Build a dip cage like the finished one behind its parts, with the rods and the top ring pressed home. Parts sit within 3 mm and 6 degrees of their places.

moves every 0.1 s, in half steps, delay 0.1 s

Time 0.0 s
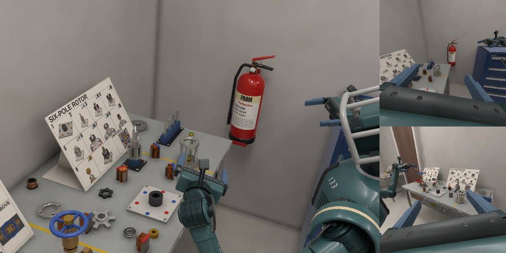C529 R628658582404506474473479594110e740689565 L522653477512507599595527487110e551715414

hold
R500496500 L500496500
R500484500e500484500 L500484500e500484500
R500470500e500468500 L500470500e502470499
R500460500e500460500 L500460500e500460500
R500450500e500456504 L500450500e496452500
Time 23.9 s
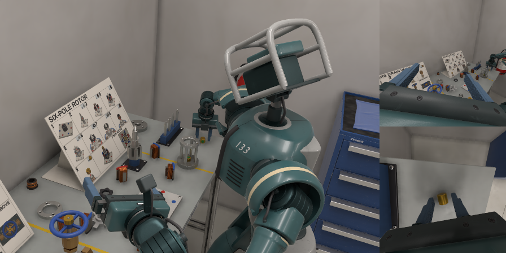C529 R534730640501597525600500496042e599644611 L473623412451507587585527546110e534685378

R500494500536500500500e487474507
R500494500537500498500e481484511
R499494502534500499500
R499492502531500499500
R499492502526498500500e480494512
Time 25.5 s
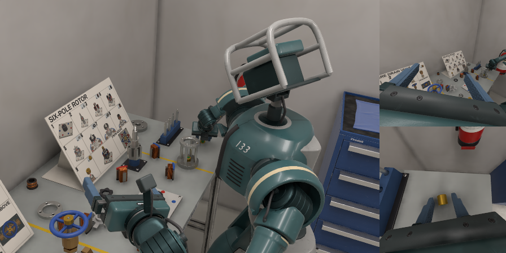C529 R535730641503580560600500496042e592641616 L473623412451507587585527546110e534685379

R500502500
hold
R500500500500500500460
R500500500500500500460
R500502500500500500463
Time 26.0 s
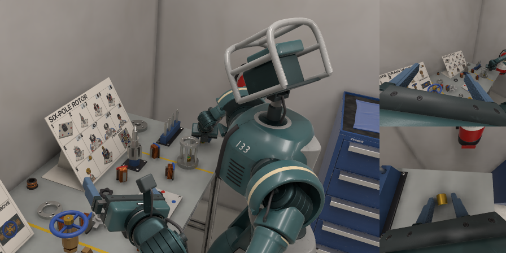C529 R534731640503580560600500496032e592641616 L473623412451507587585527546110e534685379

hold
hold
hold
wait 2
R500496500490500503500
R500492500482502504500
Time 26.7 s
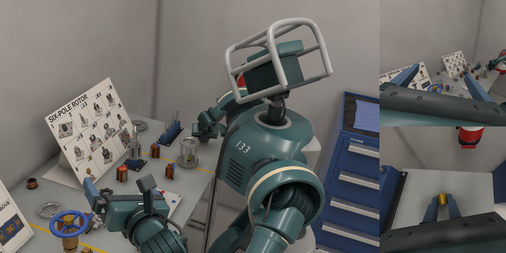C529 R534731640502582558600500496023e593640615 L473623412451507587585527546110e534685379

R502490501475504503500
R503492500468504505500
R500492500465504506500
R500492500465506506500
R498494499465506506500
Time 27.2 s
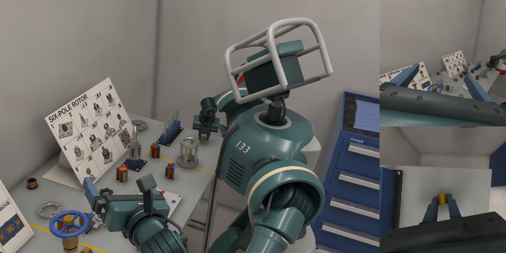C529 R535729640500595531600503491023e596635613 L473623412451507587585527546110e534685379

R498494499467504507500
R501494498467504507500e505508497
R501494498465506506500
R500494497465506506500
R500496497465504506500
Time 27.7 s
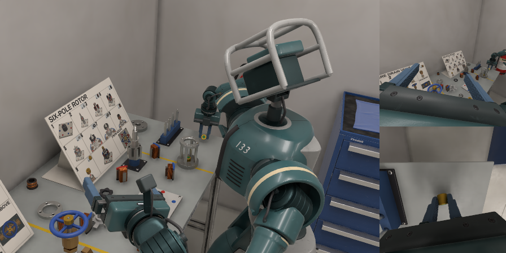C529 R535727640495600502599505486023e597635612 L473623412451507587585527546110e534685378

R501498496468504505500
R502500494468504505500
R499500494465504506500e490534510
R500502497465504506500
R501506498468506505500
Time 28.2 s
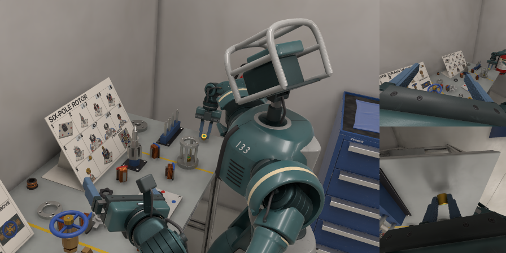C529 R535727639488594467598505480023e594644615 L473623412451507587585527546110e534685378

R500506497468506505500
R500506497466504504500
R500506500466504504500
R500506500468504505500
R501506498468504505500e466540511
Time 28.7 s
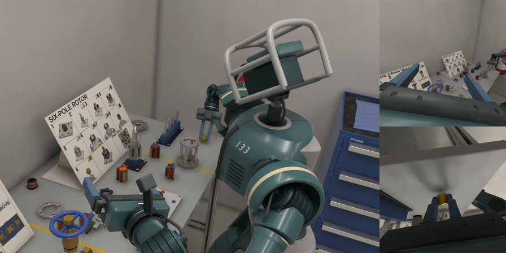C529 R535729639481578440597503474023e586653619 L473623412451507587585527546110e534685378

R501506498468504505500
R498508499471504505500
R497510500478504503500
R500510500487502500500
R500508500494500501500
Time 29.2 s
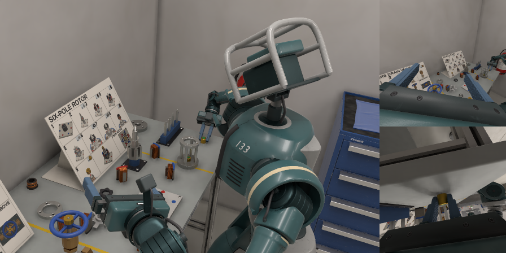C529 R535731639476561424596500471023e578661621 L473623412451507587585527546110e534685379

R502504501500500500527
hold
hold
R500500500500500500500
hold
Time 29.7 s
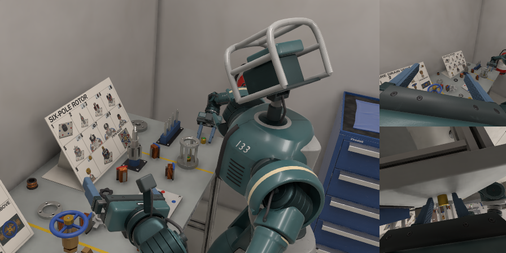C529 R535732639476560424596500471050e576663621 L473623412451507587585527546110e534685379

hold
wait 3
R500494500507498501500
R501488498517494501500
R501488498526490500500
R500490500531488499500
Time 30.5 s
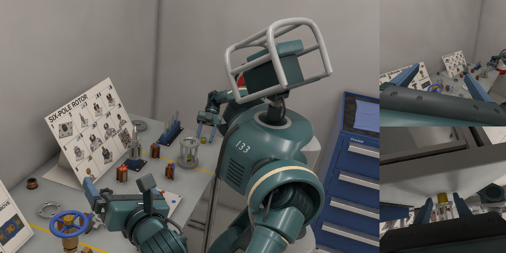C529 R535730639479567428596503474050e581657620 L473623412451507587585527546110e534685379

R499490502533488500500e541466487
R500490500533488500500
R500492500533488500500
R500494500533486500500
R500492500533486500500
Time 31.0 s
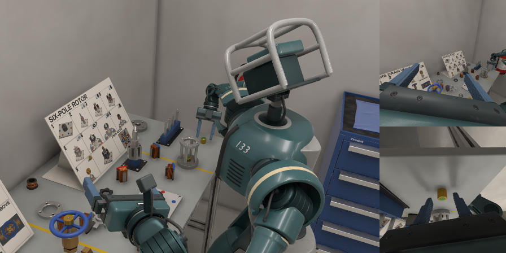C529 R535728639486585449599508486050e589649618 L473623412451507587585527546110e534685378

R500492500533488500500
R502494501533488500500e525478484
R502494501533488500500
R500492500532488502500
R500492500531488499500
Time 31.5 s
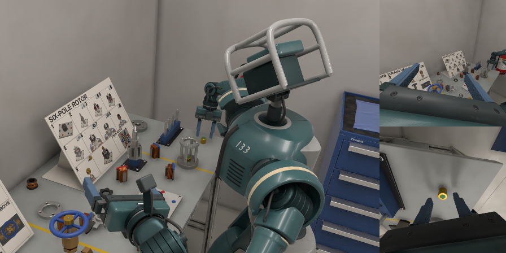C529 R535726639491597480599510503050e598639612 L473623412451507587585527546110e534685378

R500494500531488499500
R500494500533488500500
R500492500533488500500e514480486
R500492500533486500500
R500492500530488501500
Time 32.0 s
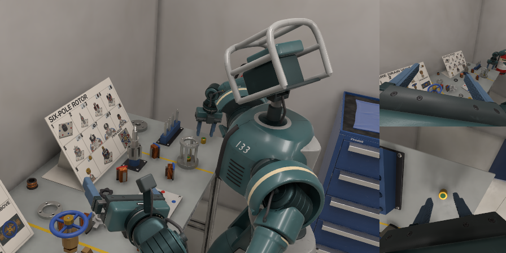C529 R535724639491599510598507518050e601632609 L473623412451507587585527546110e534685378

R500490500530488501500e502472491
R502490501530488501500e495466493
R500490500526490500500e492470497
R498494499514494501500e494484498
R500498500
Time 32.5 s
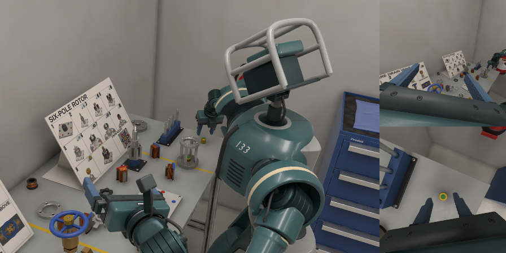C529 R535721639489593534596501529050e600625607 L473623412451507587585527546110e534685378

hold
hold
hold
R500508503501500498492
R502518504
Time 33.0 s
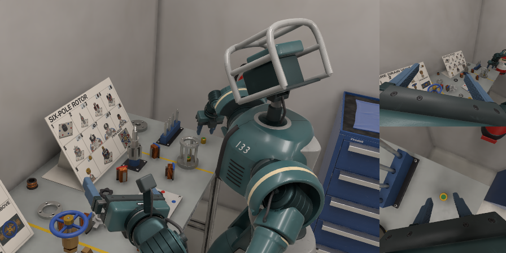C529 R535721639489593535596500529046e600626607 L473623412451507587585527546110e534685378

R502530504
R500536503
R500530503501500498500
R500520500
R500510500
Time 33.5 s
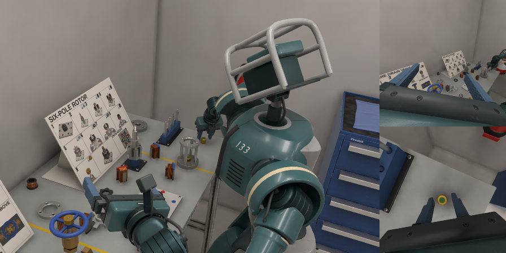C529 R535729640490593536596499529042e598630610 L473623412451507587585527546110e534685378

hold
hold
R501500498500500500460
R501500498500500500460
R500500500500500500460
hold
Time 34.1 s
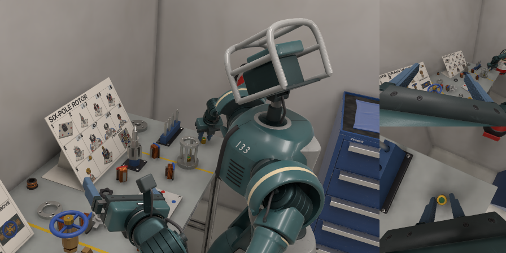C529 R535730640490593536596499529024e598631610 L473623412451507587585527546110e534685378

hold
hold
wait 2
R500488500
R499472502
R490446503500494500500
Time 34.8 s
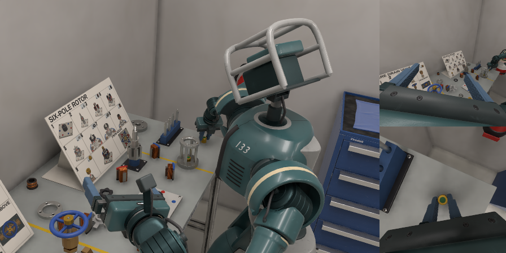C529 R535728640490593536596499529023e598630610 L473623413451507587585527546110e534685378

R478426505500488500500
R459418513500484500500
R440420519500480500500
R423432523500478500500e472490516
R413444526499476502500
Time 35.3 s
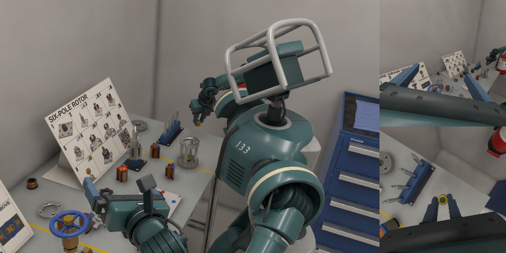C529 R522706644484593534590499545023e595619609 L473623412451507587585527546110e534685378

R406458528499474502500
R402468530500472500500
R397478531502472501500
R397488531502472501500e431536540
R398498529502472501500e426542536
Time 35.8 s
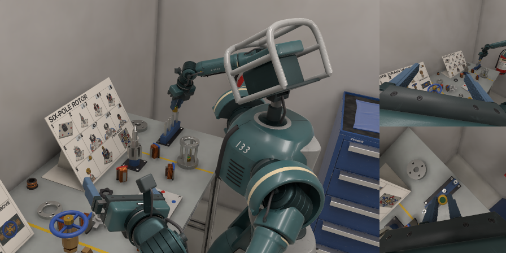C529 R494698652476593528575500567023e578626619 L473623412451507587585527546110e534685378

R398508529502472501500e420542531
R401522529502474501500e416546526
R405534527502476501500
R413550526502476501500
R426564523502478501500
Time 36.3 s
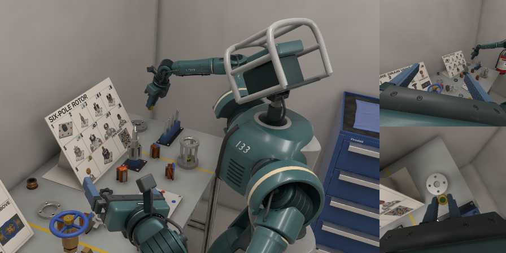C529 R467705659469593520556500583023e554638626 L473623412451507587585527546110e534685378

R446576516502482501500
R469576511502486501500
R488558506
R498536503501498498500
R502516501
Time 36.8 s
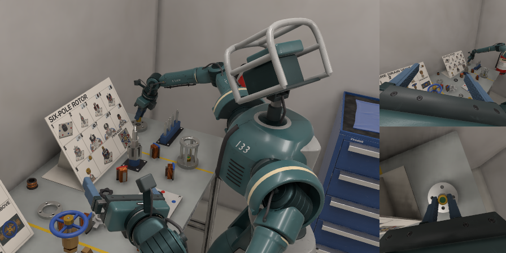C529 R458722662467593517546500589023e542646625 L473623412451507587585527546110e534685378

hold
hold
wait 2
R498506499
R497512495
R497516495
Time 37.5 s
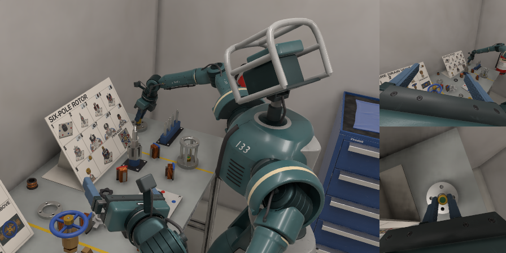C529 R458723662467593517546500589023e541646625 L473623412451507587585527546110e534685378

R498514499
R500512500
R502512501
R502512501
R500510500
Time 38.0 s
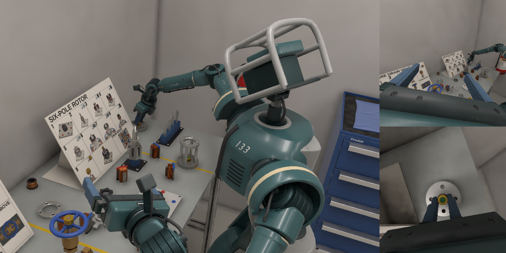C529 R458727661467593517546500589023e540648625 L473623412451507587585527546110e534685378

hold
R503504500500498500500
hold
hold
R500504500501500498511
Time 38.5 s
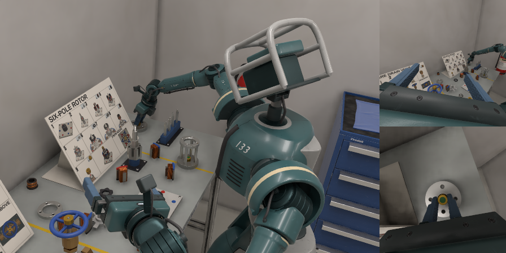C529 R458728661466593517546500589023e540647625 L473623412451507587585527546110e534685378

R500502500
R500498500
hold
hold
hold
hold
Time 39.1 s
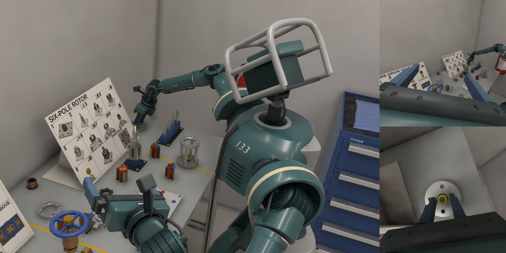C529 R458728661467593518546499589034e540647625 L473623412451507587585527546110e534685378

hold
R500488500
R501476498500502500500
R516458492500508500500
R532446485499514502500
R551442477499522502500
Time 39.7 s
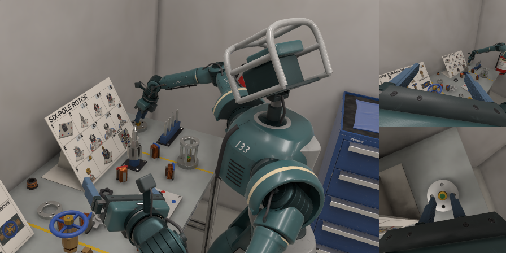C529 R462719660468593520551500586034e546643626 L473623412451507587585527546110e534685378

R565444470500530500500
R569450468500532500500e568460495
R570456466500534500500e566464491
R574460464500534500500e564462487
R577464464498532499500
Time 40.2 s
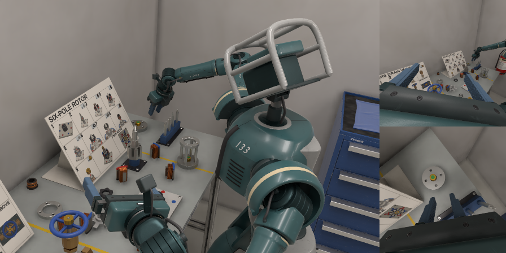C529 R481705650474592529574500567034e565631624 L473623412451507587585527546110e534685378

R574474464497528500500
R567486466500524500500
R547502476498516499500
R524512489498506499500
R510512497
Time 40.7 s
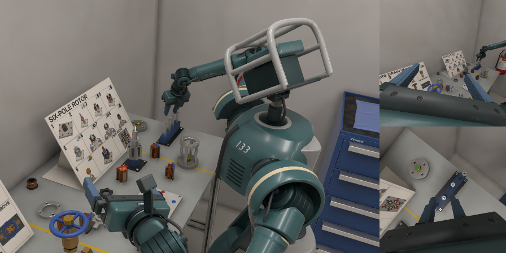C529 R496703643480592533585500552034e576624619 L473623412451507587585527546110e534685378

hold
hold
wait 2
R495512503500502500494
R492526507
R494548508
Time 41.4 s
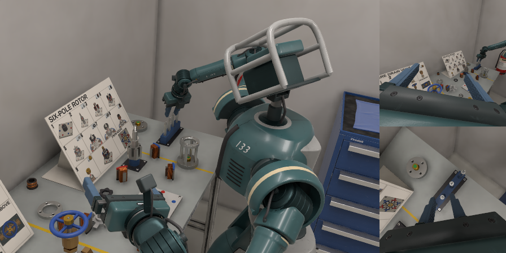C529 R495705643480592533586500552030e574625620 L473623412451507587585527546110e534685378

R498562506
R499552502
R500534500
R501516498
hold
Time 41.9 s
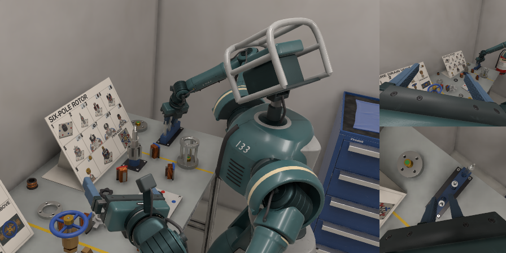C529 R495718645480592533586500552028e569627622 L473623412451507587585527546110e534685378

R500500500
R500500500500500500472
R500502500
hold
hold
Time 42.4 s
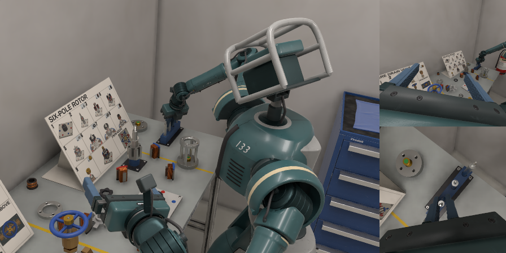C529 R494718644480592533586500552012e569627622 L473623412451507587585527546110e534685378

hold
hold
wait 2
R502488501
R502472501e514498496
R500452500e523494493
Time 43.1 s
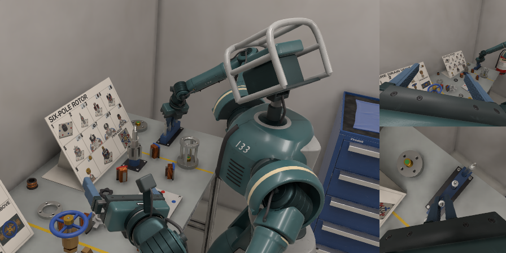C529 R495716644480592532586501552011e570627622 L473623412451507587585527546110e534685378

R499436502
R491440505501496498500
R476452511500492500500
R450470524500486500500
R426486536500478500500
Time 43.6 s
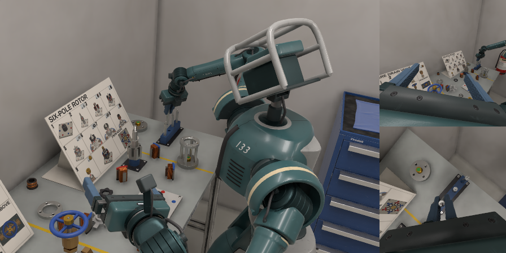C529 R489701647478592531582500557011e571626621 L473623412451507587585527546110e534685378

R413498543500472500500
R410506546502468501500
R410514546502466501500
R413520543502466501500
R421528539502472501500
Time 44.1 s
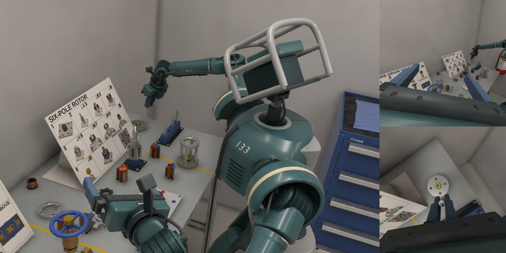C529 R465704660470593523562500579011e552638626 L473623412451507587585527546110e534685378

R433532534502478501500
R457530522502486501500
R479524511502494501500
R493512505502498501500
hold
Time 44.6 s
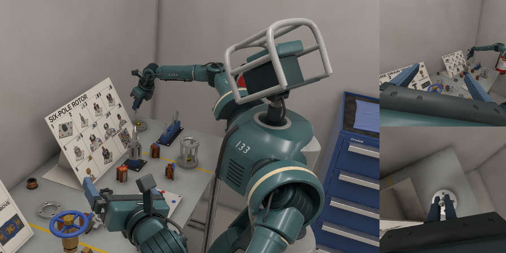C529 R454711665467592520552500585011e540646625 L473623412451507587585527546110e534685378

hold
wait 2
R493506502
R486512504
R483520505
R486524504
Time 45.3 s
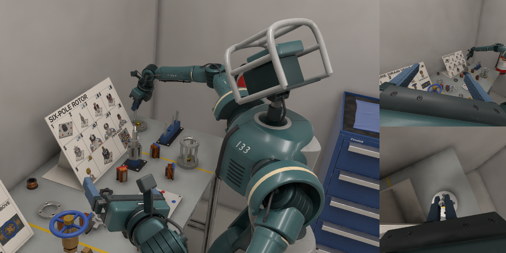C529 R452713666467592520552500585011e537648624 L473623412451507587585527546110e534685378

R493524502
R499520502
R500520500
R500518500
R500524500
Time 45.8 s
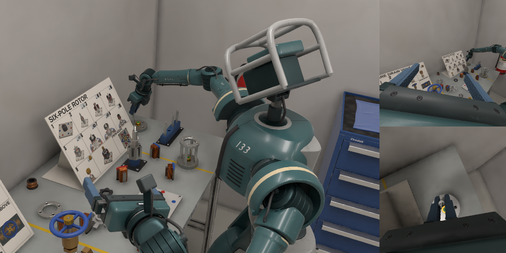C529 R451717666467592521552500585011e535650624 L473623412451506587585527546110e534685378

R500530500
hold
R500528500500498497500
hold
hold
R500512500
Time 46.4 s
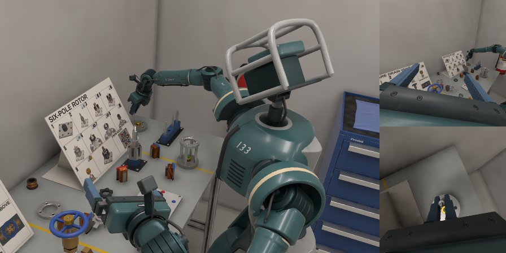C529 R451717666466592520552501585011e536650624 L474623412451506587585527546110e534685378

R500498500
R501496498
R501494498
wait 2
R500498500498500499515
hold
